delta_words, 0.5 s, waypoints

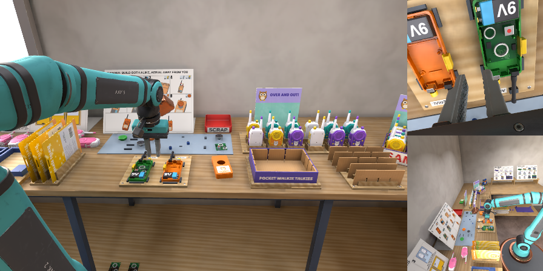R -180 452 805, -2 99 11, -100 -2 2, 20. Base. Camera 523, -1 43 90, 100 2 0

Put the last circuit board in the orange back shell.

R right 180 down 1 away 116 tipnear 5 ccw 4 tipright 1 B500500500
